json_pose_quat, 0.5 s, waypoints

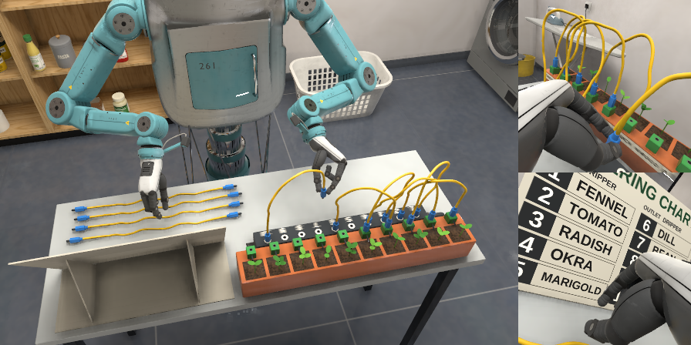R 438 -223 83, 29 11 -95, 88 -42 22, 12, tips 15 28 125, 15 66 125, 7 44 74. L 501 199 138, 72 -40 -56, -49 -87 -1, 3, tips 14 -33 124, 16 -57 125, 7 -45 62. Base. Camera 1203 -108 987, -68 13 -72, 20 98 -1
{"right": {"position": [0.438, -0.223, 0.083], "rotation": [0.032, 0.829, 0.537, 0.156], "gripper": 0.012, "thumb": [0.015, 0.028, 0.125], "index": [0.015, 0.066, 0.125], "middle": [0.007, 0.044, 0.074]}, "left": {"position": [0.501, 0.199, 0.138], "rotation": [0.114, 0.854, -0.229, 0.452], "gripper": 0.003, "thumb": [0.014, -0.033, 0.124], "index": [0.016, -0.057, 0.125], "middle": [0.007, -0.045, 0.062]}, "base": [0.000, 0.000, 0.000]}

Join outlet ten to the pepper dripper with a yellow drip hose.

{"right": {"position": [0.431, -0.302, 0.084], "rotation": [0.113, 0.785, 0.609, 0.012], "index": [0.015, 0.066, 0.126]}, "left": {"position": [0.532, 0.148, 0.138], "rotation": [0.104, 0.853, -0.206, 0.469], "gripper": 0.000, "thumb": [0.017, -0.052, 0.117], "index": [0.019, -0.039, 0.119]}}
